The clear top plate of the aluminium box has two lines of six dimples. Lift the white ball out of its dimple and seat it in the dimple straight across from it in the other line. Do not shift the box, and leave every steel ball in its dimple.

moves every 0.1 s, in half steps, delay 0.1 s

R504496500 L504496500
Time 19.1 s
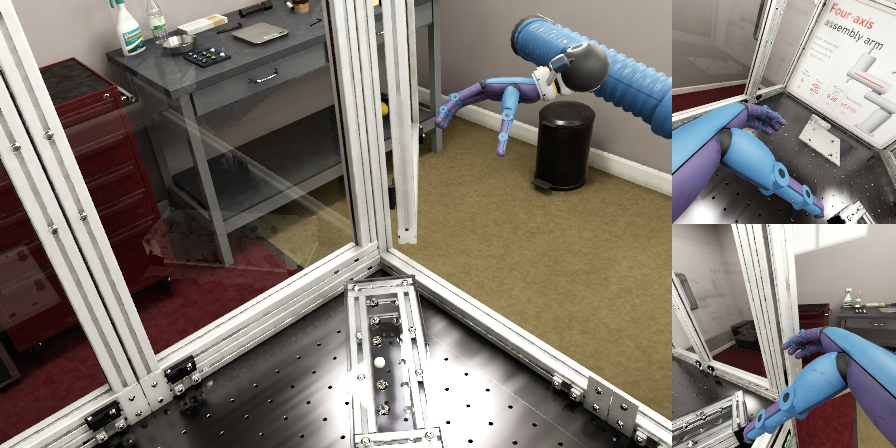C534 R542638519435558451431480570116t515473639i523611642m506611642r489611637e605642646 L585637369409540509507494600116t515527639i523389642m506389642r489389637e684724357

Ri499500500m500498500
Ri497500500m499475498r500488501
Ri495500500m499442479r499450491
Ri494500500m500433453r500428464
Ri495500500m501454450r502439437
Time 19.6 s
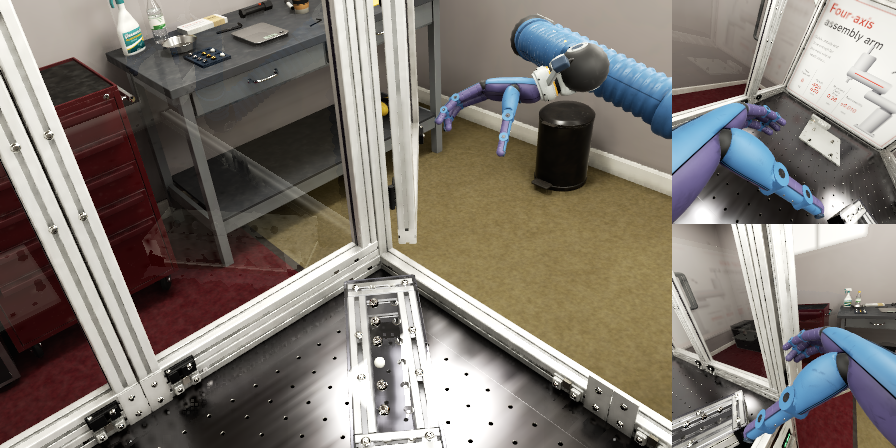C534 R542638519435558451431481570108t515473639i520611642m505580638r489591638e605642646 L585637369409540509507494600116t515527639i523389642m506389642r489389637e684723357

Rm502482463r502472446
Rm501496484
Rm500499492r501500491
R502496499t500501500
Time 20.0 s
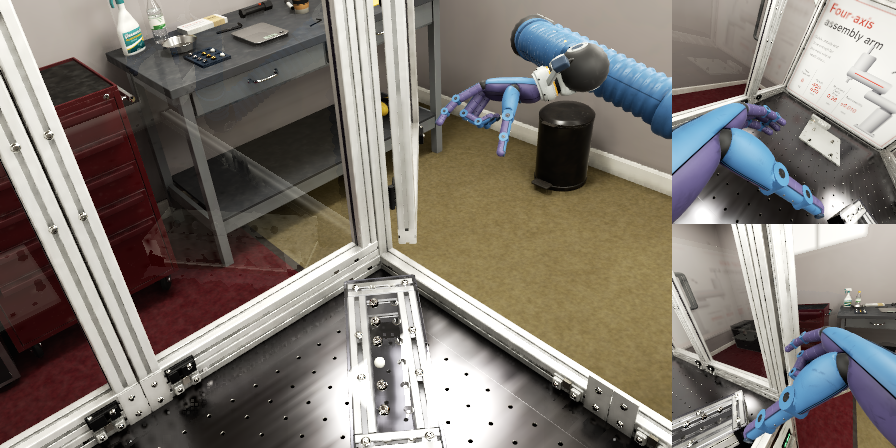C534 R542638519435558451431481570085t515473639i515611642m507534584r491531573e605642646 L585637369409540509507494600116t515527639i523389642m506389642r489389637e684723357

R496498489t500504502i500496500r500500499
R486502469501500497500t500507503i500493500
R477506449500500496500t500510502i500490500
R472510437500500493500t500510501i500490500
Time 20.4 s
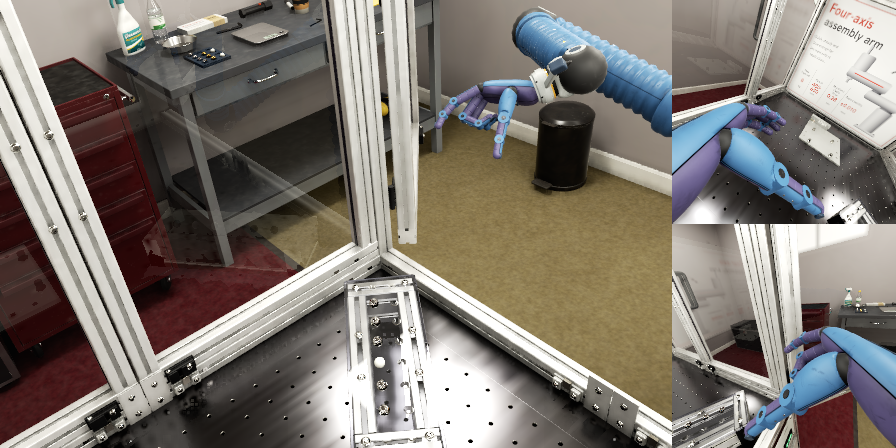C534 R540639516435558451431481570078t515477640i515607642m506534580r491531571e606634644 L585637369409540509507494600116t515527639i523389642m506389642r489389637e684723357

R467514433500500493500t500508502i500489500
R463520426500500493500t500510500i500489500
R461526419499500491500t500510500i500489500
R461528414499498491500t500511500i500490500
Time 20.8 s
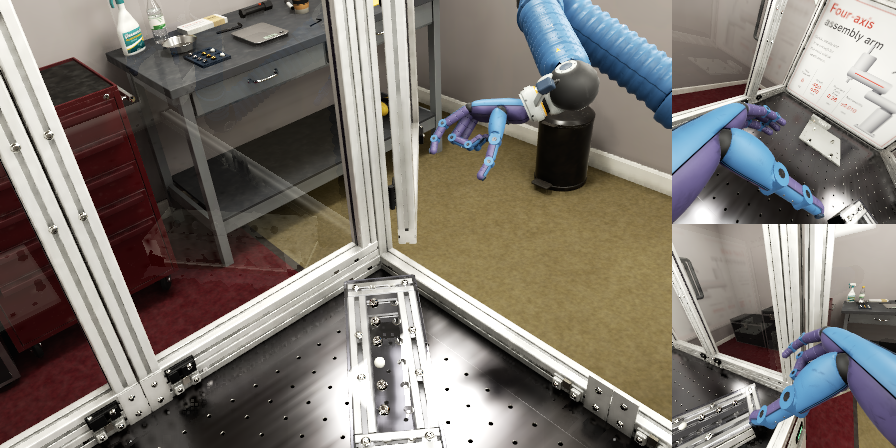C534 R533643502438562452430484570059t515489643i515593642m506534580r491531571e604611631 L585637368409540509507494600116t515527639i523389642m506389642r489389637e684723357

R461530414499498491500i500490500
R460534417499500491500i500490500
R461538419499500491500t500506499i500489500
R460542421498500492500t500505500i500489500
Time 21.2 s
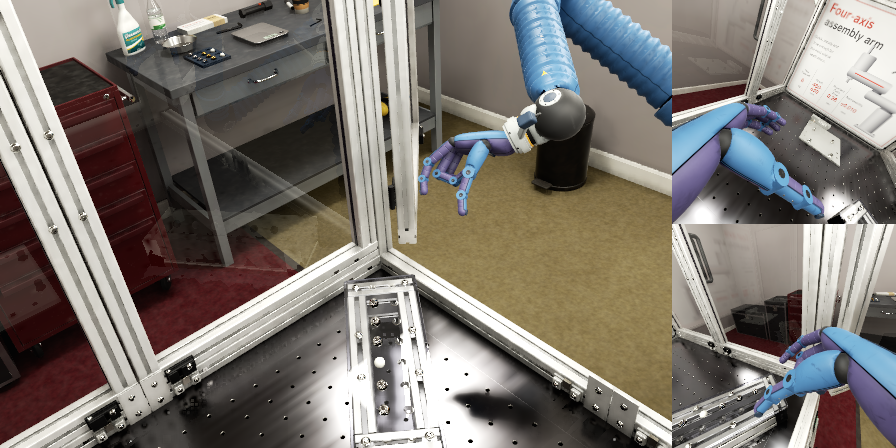C534 R523650483442566452429489570043t515499643i515579642m506534580r491531571e596597610 L585637369409540509507494600116t515527639i523389642m506389642r489389637e684723357

R461544423498500492500t500507501i500494500
R462546425499500491500t500509501i500495500e450508411
R461550426499498491500t499511501i500496500e439534420
R461556430499498491500t499504501i500499500e431560431
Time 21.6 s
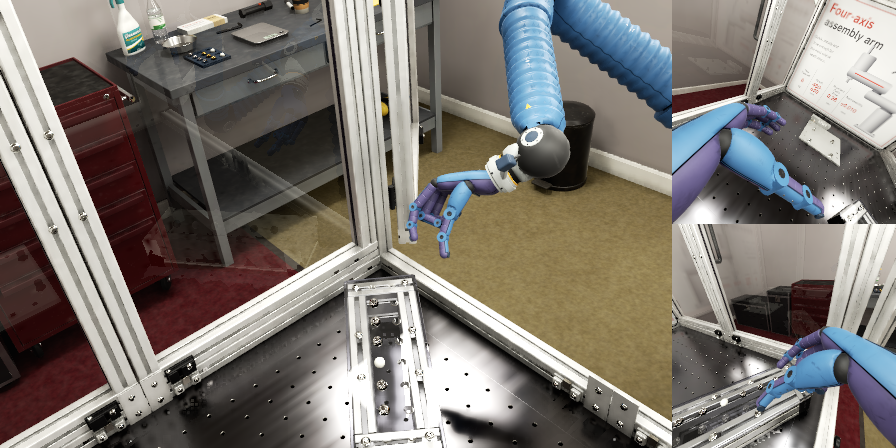C534 R515661466447569452429494570031t516506644i515569642m506535580r491531571e587594590 L585637369409540509507494600116t515527639i523389642m506389642r489389637e684723357

R462558436498500492500t499508501i500490498m500499499r500500499e438556435 L503496501
R468558449499500494500t499501500i500499500m500499500r501500500e446560444
R474546460t499503499r501500500e457552456
R482540474499500498500t499503500r500500501e469540463
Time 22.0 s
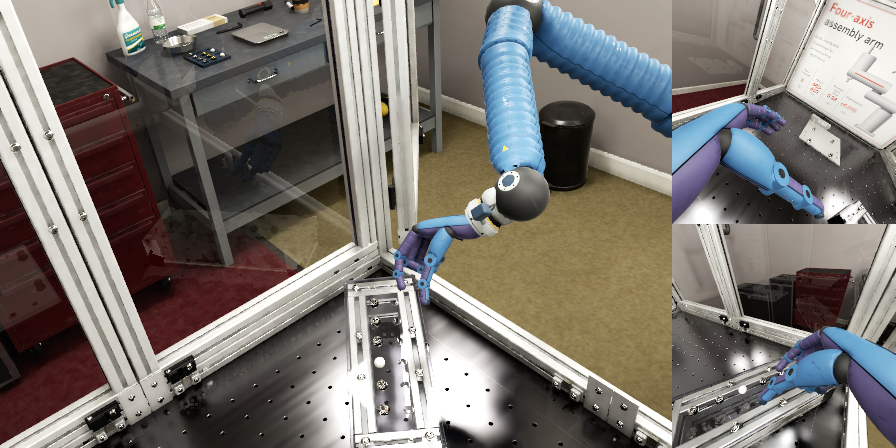C534 R506674453451573452429499570021t516512645i515562641m506535580r491531570e575605578 L585637369409540509507494600116t515527639i523389642m506389642r489389637e684723357

R489526481r499500500e477532477
R497512490t499506501i500495499e483526487
Rt500516501i501485495m501499497r500501497
Rt499501499i500501500m501499500r501500500
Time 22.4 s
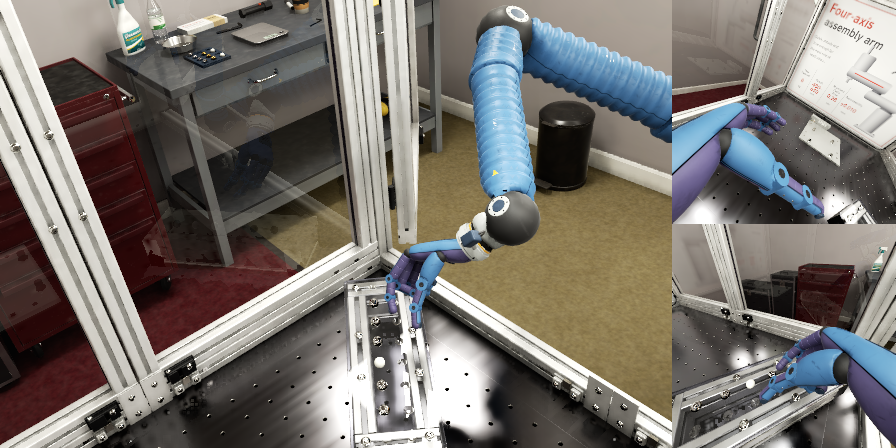C534 R503681448452573451429500570021t516514645i515565642m506535580r491531571e570611573 L585637369409540509507494600116t515527639i523389642m506389642r489389637e684723357

R503494501t499499499r500500501
hold
hold
R504494500
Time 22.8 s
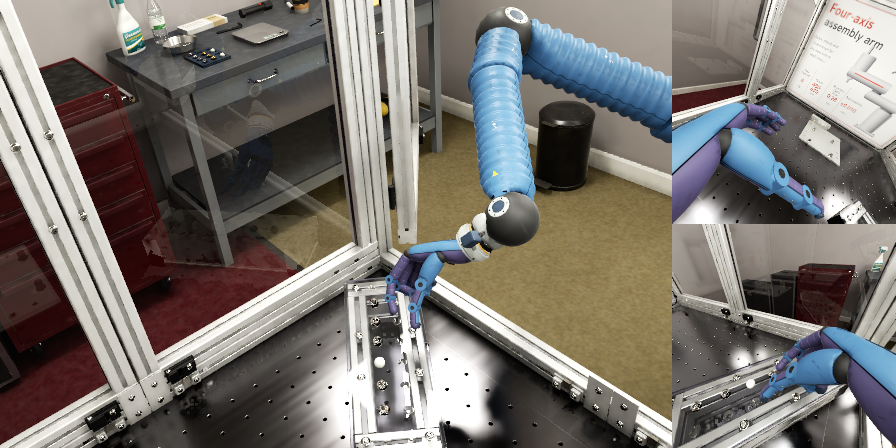C534 R503681448452573451429500570020t516516644i515565642m507536580r491532571e570612574 L585637369409540509507494600116t515527639i523389642m506389642r489389637e684723357

R505492501
hold
hold
hold
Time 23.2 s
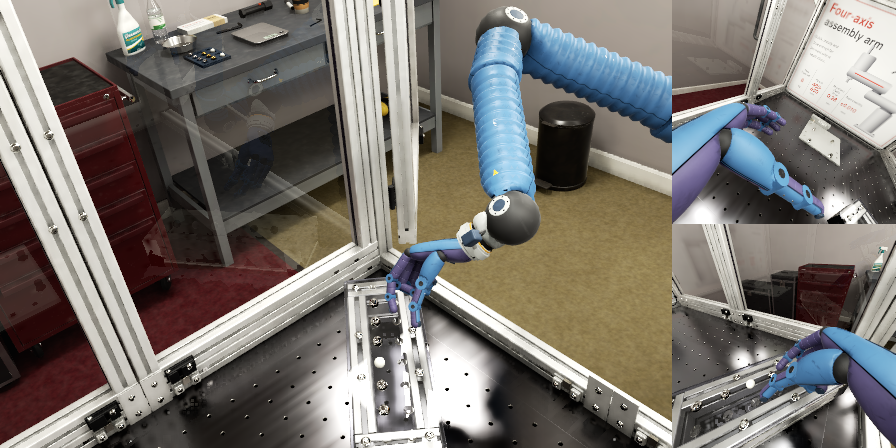C534 R503681449452573451429500570020t516516644i515565642m507536580r491532571e570611574 L585637369409540509507494600116t515527639i523389642m506389642r489389637e684723357

R493502492
R484508484
R477516477
R473520474
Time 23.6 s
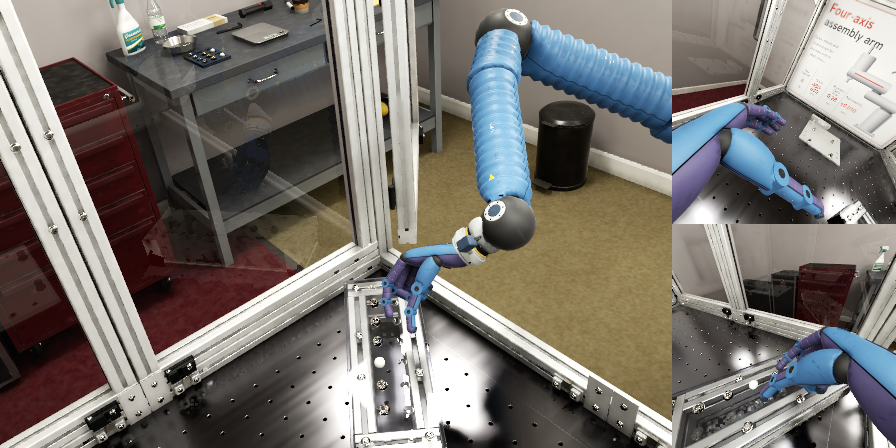C534 R500683446452573451429500570020t516516644i515565642m507536580r491532571e569612572 L585637369409540509507494600116t515527639i523389642m506389642r489389637e684723357

R472524477
R473524479
R477530481
R483532482
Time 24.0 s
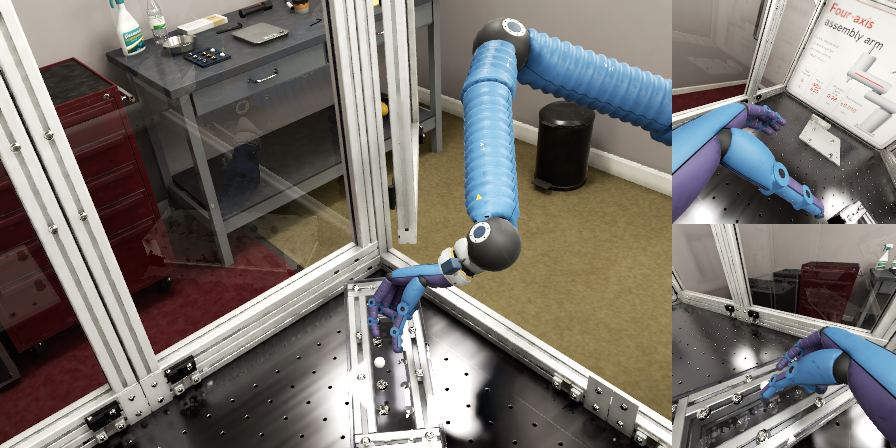C534 R494689441452573451429500570020t516516644i515565642m507536580r491532571e567614565 L585637369409540509507494600116t515527639i523389642m506389642r489389637e684723357

R488528488
R495518491
R498512497
R502506499
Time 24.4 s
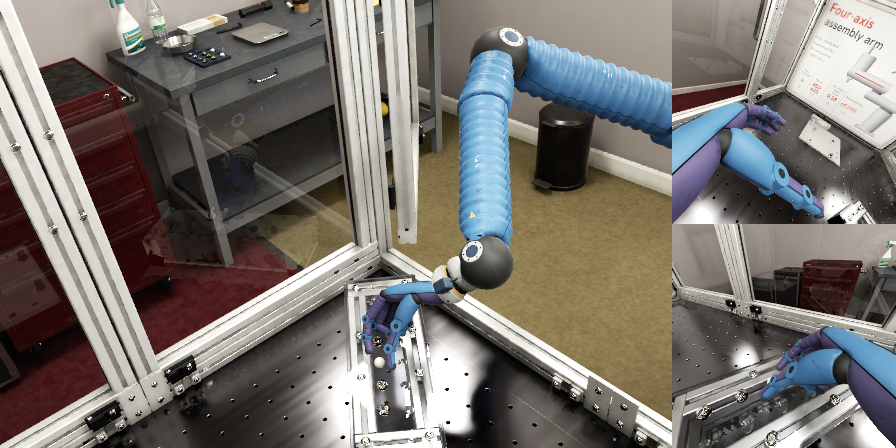C534 R491695439452573451429500570020t516516644i515565642m507536580r491532571e565617560 L585637369409540509507494600116t515527639i523389642m506389642r489389637e684723357

R503500501
hold
R503496501
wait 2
R503498501
hold
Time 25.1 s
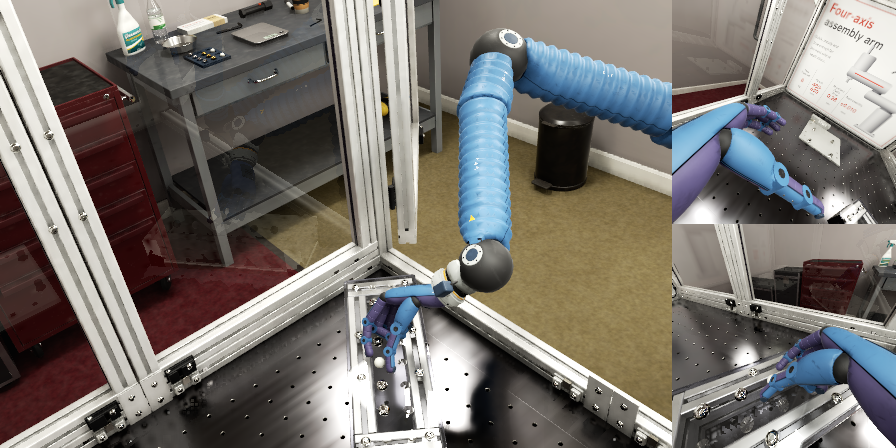C534 R491696439452573451429500570020t516516644i515565642m507536580r491532571e565617560 L585637369409540509507494600116t515527639i523389642m506389642r489389637e684723357

hold
Rt498502500i499499500
Rt498505500i499496500
Rt498509500i500492500
Rt498512500i500489500
Rt498511499i500495500m500498501
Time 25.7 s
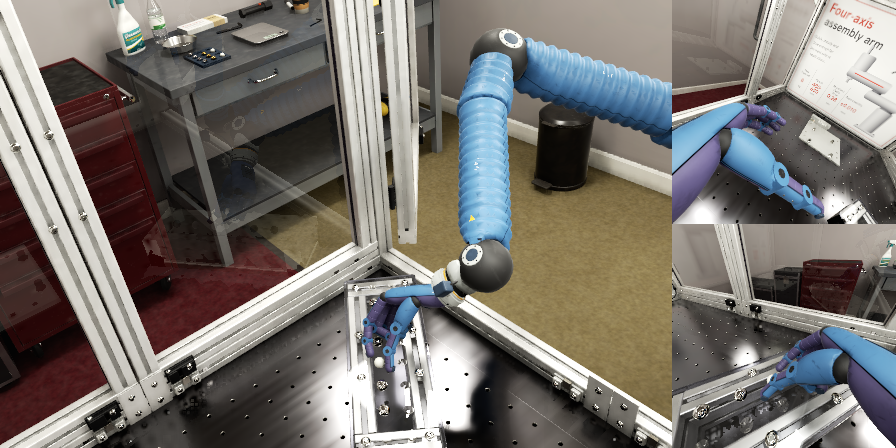C534 R491696439452573451429500570016t516518645i515562642m507536580r491532571e565617560 L585637369409540509507494600116t515527639i523389642m506389642r489389637e684723357

Rt499504500i500496500
Rt498500500i500499500
Rt499503500i501495498m500499499r500500499
Rt499508500i501491497m500500496r500500496
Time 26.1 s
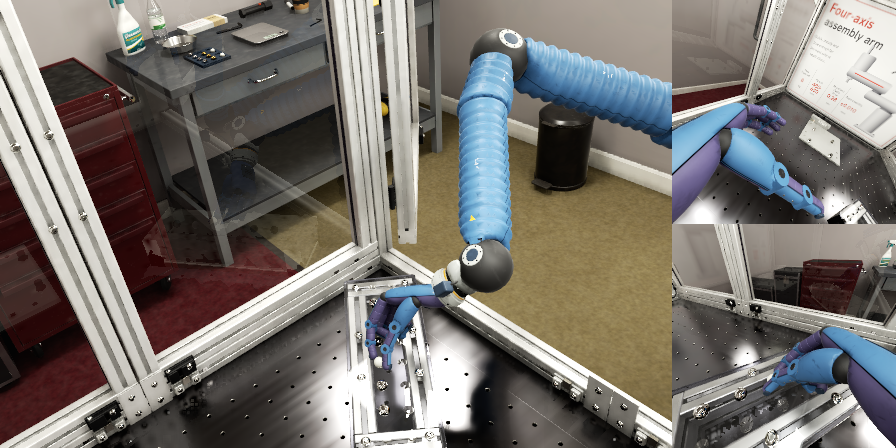C534 R491696439452573451429500570007t516524645i515556642m506535580r491532571e565617560 L585637369409540509507494600116t515527639i523389642m506389642r489389637e684723357

Rt499510500i501491497
Rt499506500i500496499m500500496r500500496
Rt499504500i500498499m500500496r500501496
hold
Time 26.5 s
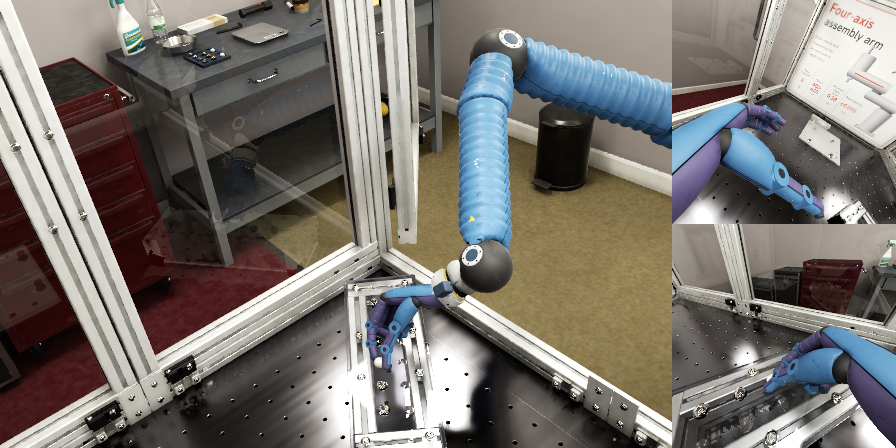C534 R491696439452573451429500570005t516525645i516553642m506536578r491532567e565617560 L585637369409540509507494600116t515527639i523389642m506389642r489389637e684723357

R502494499500498500500i500497499m501500496r500501497
R502490499500494500500m501500496r500501498
R503482501498488501500
R509474504495480503500
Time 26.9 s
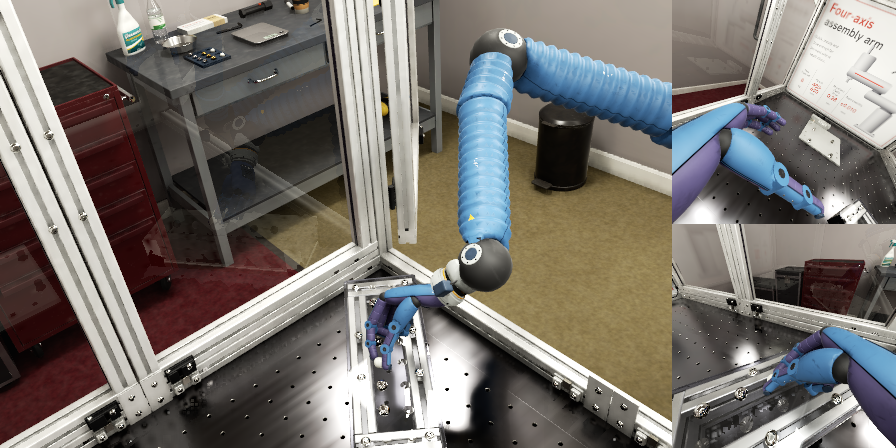C534 R491696439453573450427500569005t517525645i515554642m506536576r491533562e565617561 L585637369409540509507494600116t515527639i523389642m506389642r489389637e684723357

R515468505493474504500
R522474506495470503500 L503496501
R528482504495470503500t498504500i500495499m500500496
R531498505493470504500t498505500
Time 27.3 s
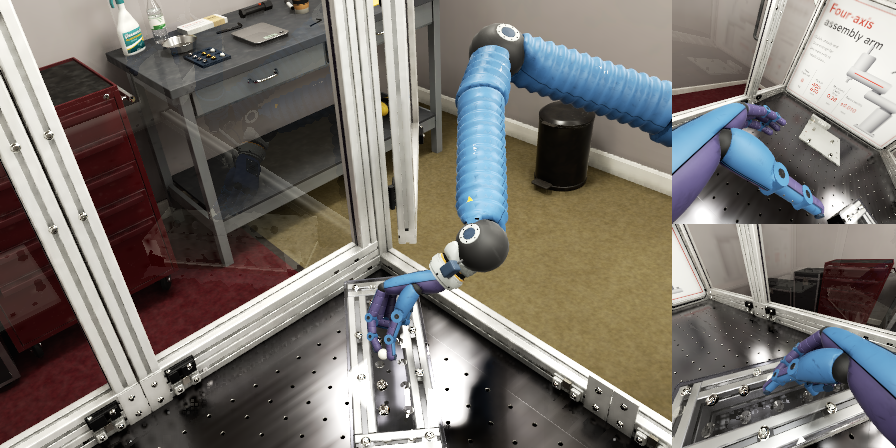C534 R494691439461570440416501555005t517525645i515554642m507536575r491534562e566618571 L585637369409540509507494600116t515527639i523389642m506389642r489389637e684723357

R528508504493470504500 L503498498
R519514505495474503500t499506500i501494498m500500496
R511514503497482502500t499505500i501495498r500501499
R505506501497490502500t499504500i501496498
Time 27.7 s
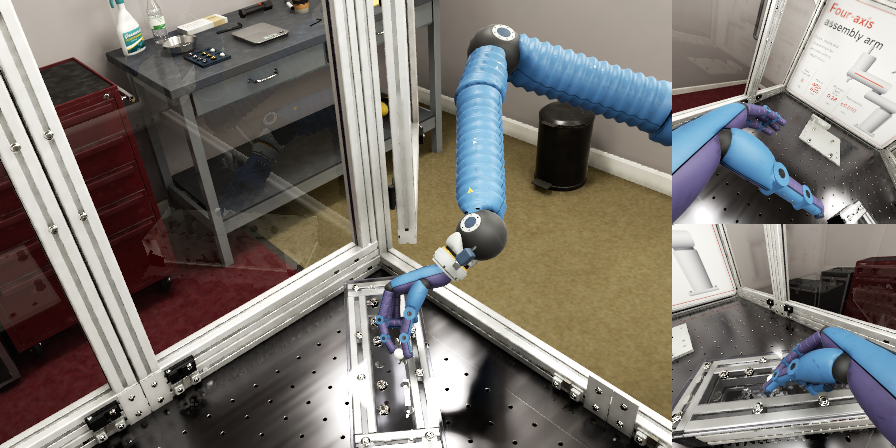C534 R499693440473567431407500536005t516525644i515554642m506536574r491534562e567623582 L585637369409540509507494600116t515527639i523389642m506389642r489389637e684723357

Rm501499498
Rr500499501
hold
R502498499
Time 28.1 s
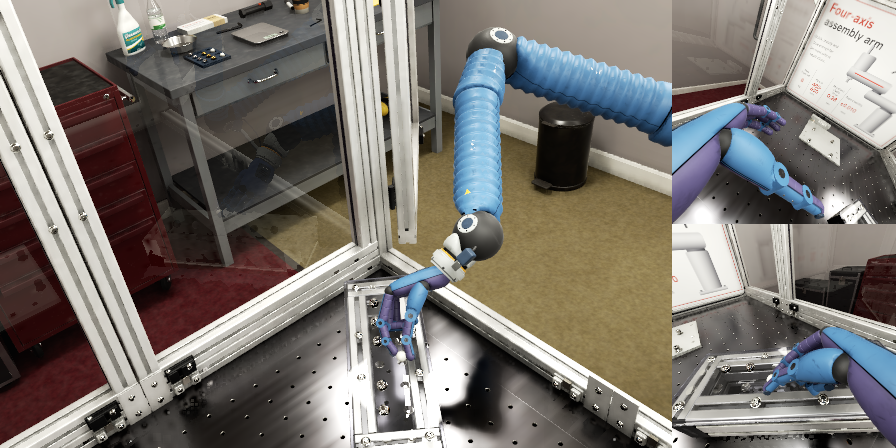C534 R500694440476566429405500532005t516525644i516554642m507536572r491534561e567625584 L585637369409540509507494600116t515527639i523389642m506389642r489389637e684723357

R502502499
R503506501
R503506501
R503506501
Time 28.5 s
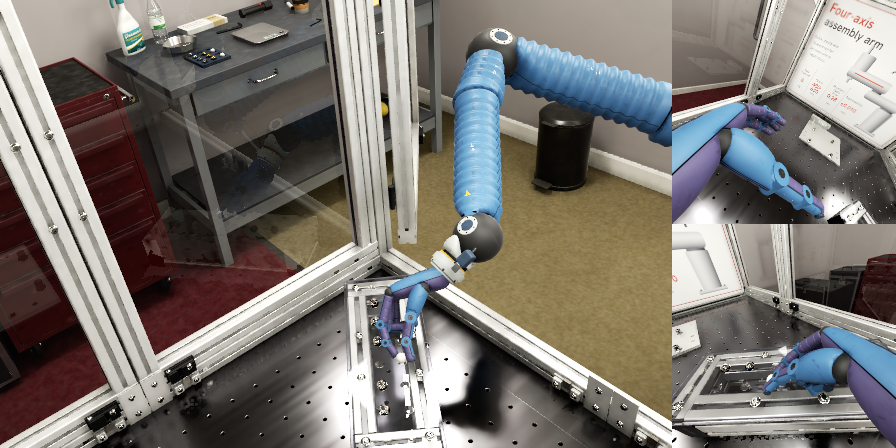C534 R500695440476566429405500532005t516525644i516554642m507536572r491533562e567625584 L585637369409540509507494600116t515527639i523389642m506389642r489389637e684723357

hold
R504500500
hold
hold
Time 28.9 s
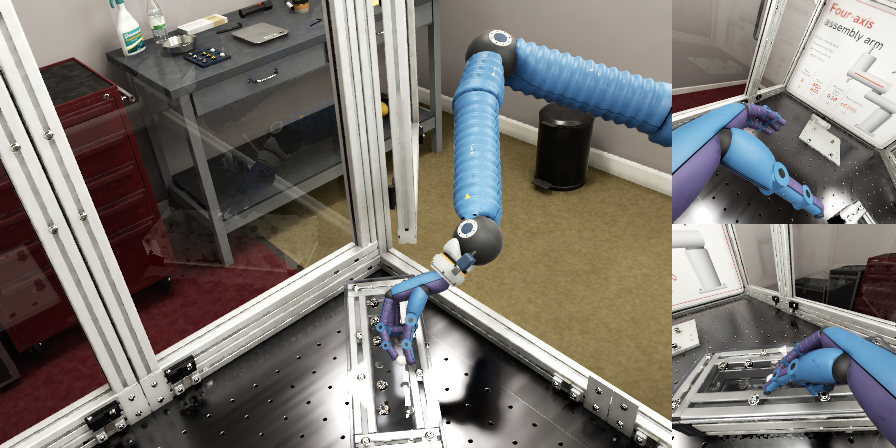C534 R500696440475566429405500532005t516525644i516554642m507536572r491533562e566626584 L585637369409540509507494600116t515527639i523389642m506389642r489389637e684723357

hold
hold
hold
R503498498
hold
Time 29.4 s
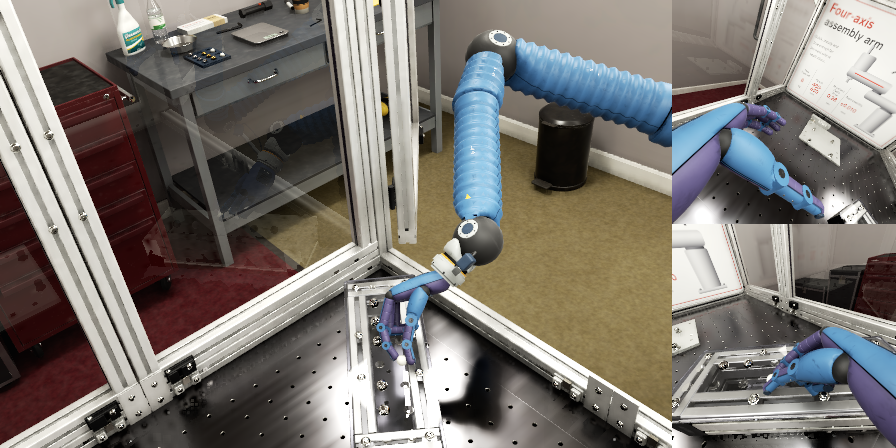C534 R500697440475566429405500532005t516525644i516554642m507536572r491533562e566626584 L585637369409540509507494600116t515527639i523389642m506389642r489389637e684723357

Rt498505500
Rt498506500i500494498r500501499
Rt498507500i500493498m500500497r500501498
R503498498502500499500t499506500i500495498
R503498498503500498500t500502500i501498499m500500499r500499500
R503498498503500498500t500499500i501500500m500499500r500499502
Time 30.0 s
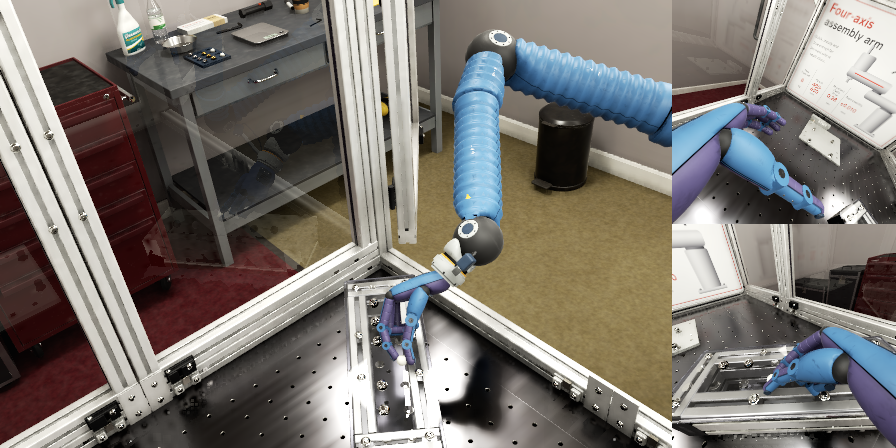C534 R500696440476566429405500532004t516526644i515554642m506536572r491534560e566626583 L585637369409540509507494600116t515527639i523389642m506389642r489389637e684723357

R502496499503500498500i500501500
R501496497506500499500t500498500i500501500r500500501
Ri500502500
R503494498504500500500t499496500i500504500
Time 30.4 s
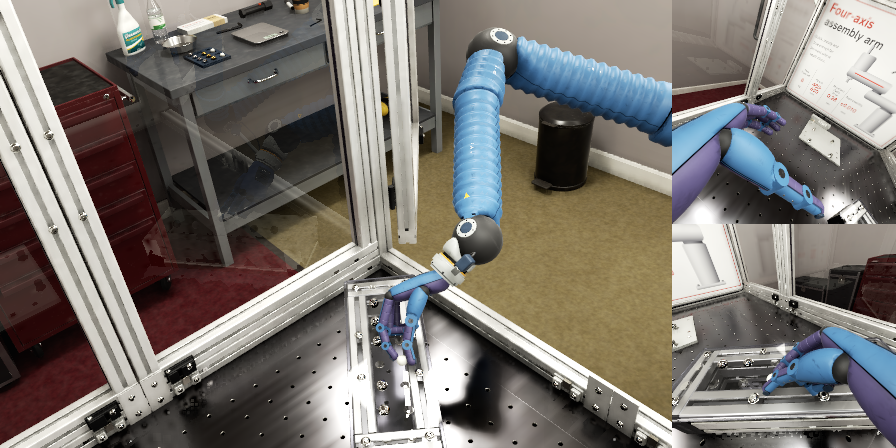C534 R500697440477568431405500532006t517524645i516555641m506536573r491533562e567624582 L585637369409540509507494600116t515527639i523389642m506389642r489389637e684723357

R502494499503500498500t498492500i499510501m500500502r500499502
R502492499t498491500i499512501m500499504r500499505
R503484501t498495500i499507501m500498504r500499506
R505476504t498499500m500499504r500499505
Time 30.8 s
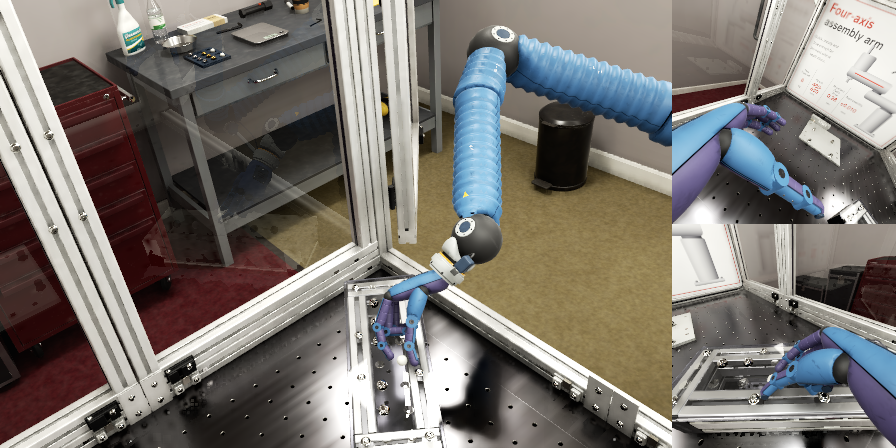C534 R500696439477570432405501532017t517517645i515564642m506535574r491532564e567623581 L585637368409540509507494600116t515527639i523389642m506389642r489389637e684723357

R509462511t498501500r500499503
R511450522m501500503
R514440536r500500501
R519438547i500499500
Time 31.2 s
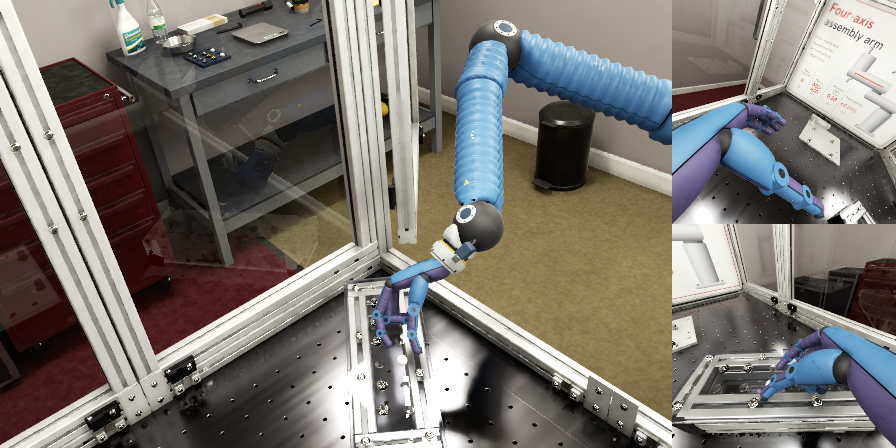C534 R501690442477570432405500532019t516516645i515567643m506534577r491531570e569621585 L585637369409540509507494600116t515527639i523389642m506389642r489389637e684723357

R520440553m500500503
R520444553
R519454547
R515464537
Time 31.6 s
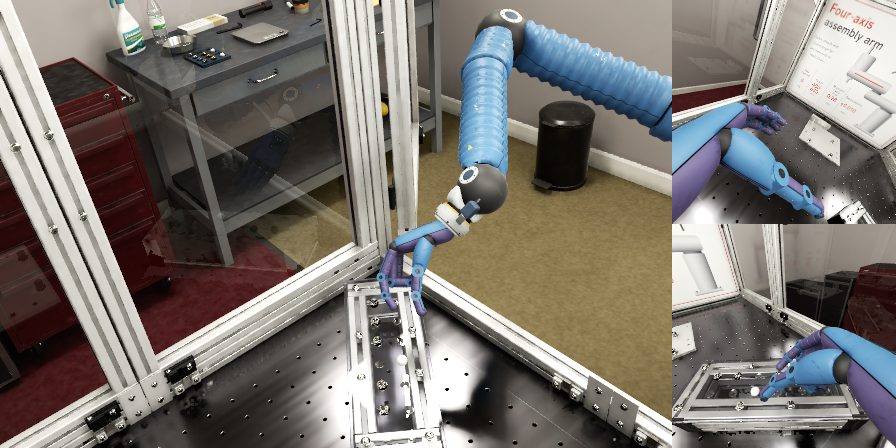C534 R504678453477570432405500532019t516516645i515566643m506534577r491531570e575620597 L585637369409540509507494600116t515527639i523389642m506389642r489389637e684723357

R511480522
Rm500500503
hold
hold
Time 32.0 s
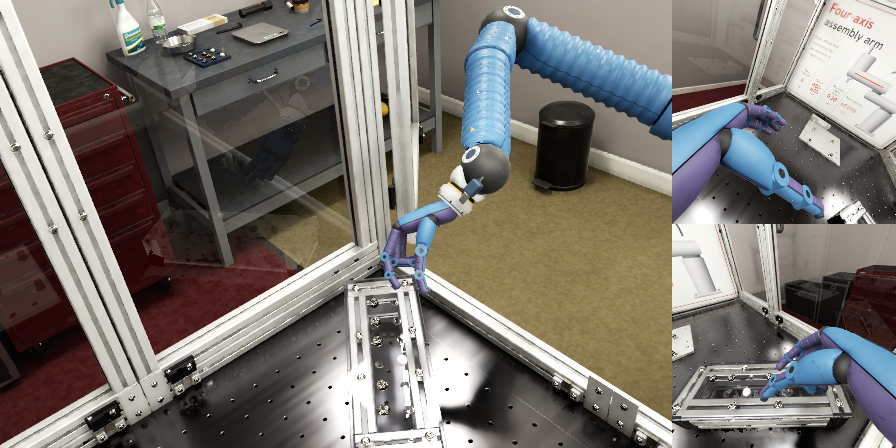C534 R506673458477570432405500532019t516516645i515566643m506534578r491531570e577621603 L585637369409540509507494600116t515527639i523389642m506389642r489389637e684724357

hold
hold
hold
R503494501
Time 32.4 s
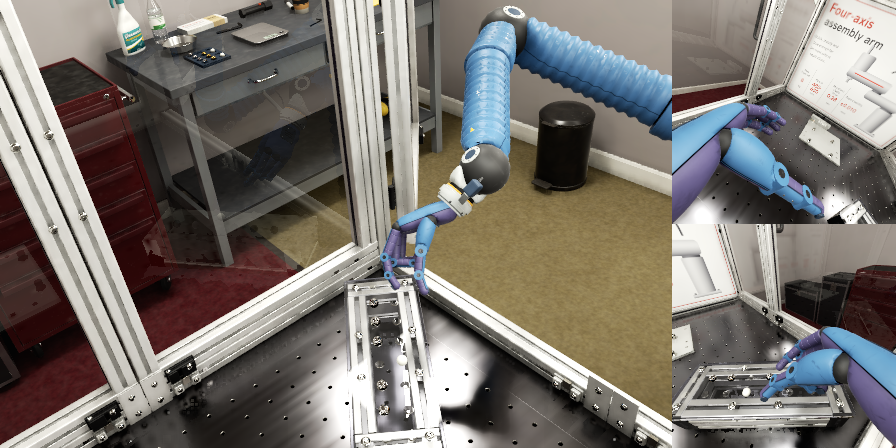C534 R506674458477570432405500532019t516516645i515566643m506534578r491531570e577621603 L585637369409540509507494600116t515527639i523389642m506389642r489389637e684723357

hold
hold
hold
hold
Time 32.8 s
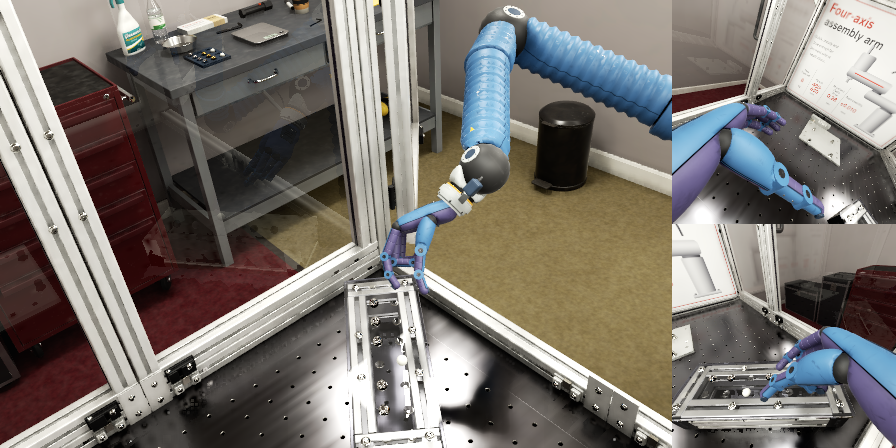C534 R506673458477570432405500532019t516516645i515566643m506534578r491531570e577621603 L585637369409540509507494600116t515527639i523389642m506389642r489389637e684723357

done
